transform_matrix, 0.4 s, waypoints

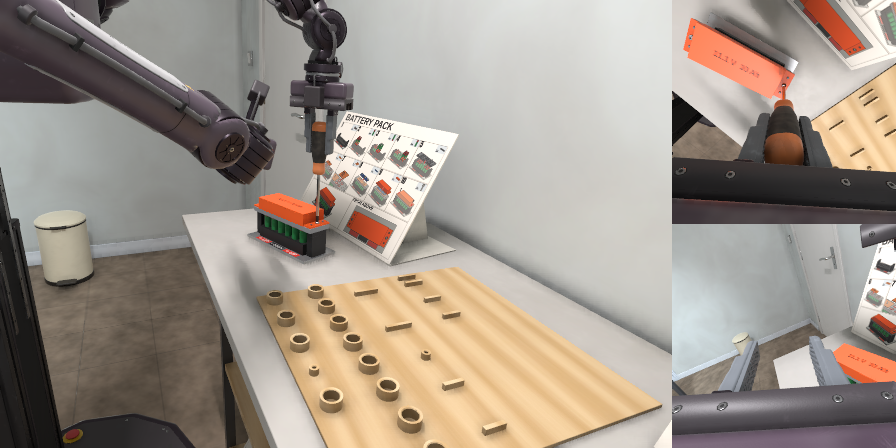R 362 -81 252, 0 100 -9, 97 -2 -26, 52. L 523 -49 235, -1 -1 -100, 80 -60 0, 29. Base. Camera 326 -893 389, 26 91 -34, 97 -26 5
right matrix: 0.261 0.965 0.002 0.362 0.084 -0.025 0.996 -0.081 0.962 -0.260 -0.087 0.252; gripper: 0.052
left matrix: 0.599 0.800 -0.008 0.523 0.800 -0.599 -0.012 -0.049 -0.014 0.001 -1.000 0.235; gripper: 0.029
base: 0.000 0.000 0.000

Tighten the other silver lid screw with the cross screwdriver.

right matrix: 0.259 0.966 0.008 0.362 0.085 -0.031 0.996 -0.082 0.962 -0.257 -0.091 0.252
left matrix: 0.817 0.576 -0.012 0.524 0.576 -0.817 -0.009 -0.050 -0.015 0.000 -1.000 0.232; gripper: 0.000
